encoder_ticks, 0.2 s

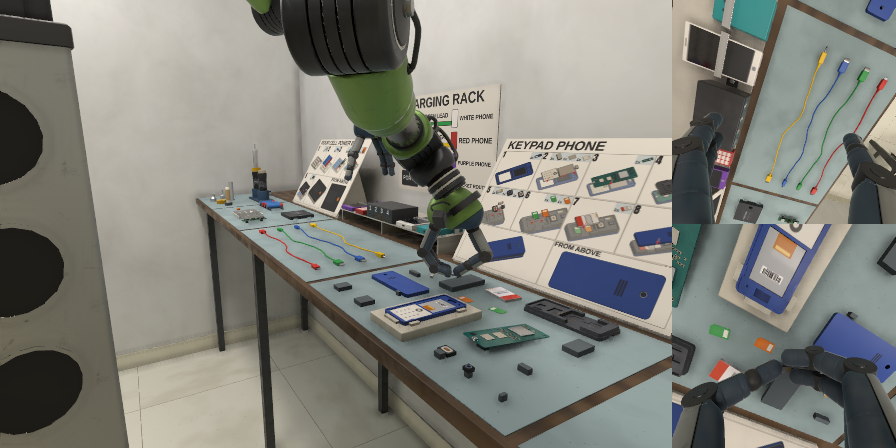R joints -26 7 68 -40 -82 -75, 468 -112 38, 0 0 -100, -33 94 0, 2, tips 0 -10 130, 12 6 130, -12 12 132. L joints 2 48 28 -1 -116 -2, 638 239 186, 0 0 -100, -100 0 0, 126, tips 0 75 145, 12 -74 147, -12 -74 147. Torso joints 816. Base. Camera -132 -477 280, 66 72 -21, 74 -68 -2
1755,2122,2826,1591,1112,1194,2,0,-10,130,12,6,130,-12,12,132,2066,2594,2362,2035,733,2028,126,0,75,145,12,-74,147,-12,-74,147,816,0,0,2048

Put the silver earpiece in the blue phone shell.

1761,2108,2845,1608,1056,1254,0,0,-7,128,12,6,130,-12,7,129,2066,2594,2363,2035,733,2029,126,0,75,145,12,-74,147,-12,-74,147,816,0,0,2048
